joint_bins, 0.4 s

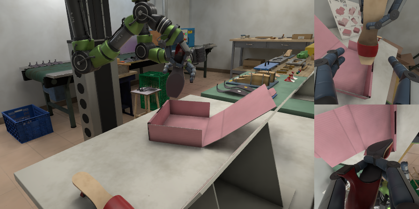R joints -15 -2 131 3 -73 -164, 500 -71 1070, 21 28 -94, -97 -7 -24, 0, tips 0 -7 141, 12 2 141, -12 13 145. L joints 0 -5 99 85 -107 24, 450 -8 1014, 35 -88 -32, -88 -43 21, 104, tips 0 61 146, 12 -59 147, -12 -60 147. Torso joints 714. Base. Camera 924 -817 1213, -56 76 -34, 81 58 -4

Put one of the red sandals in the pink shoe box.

128 128 128 128 128 128 0 128 128 128 128 128 128 128 128 128 121 130 123 127 135 126 193 128 125 128 128 130 128 128 131 128 128 128 128 128
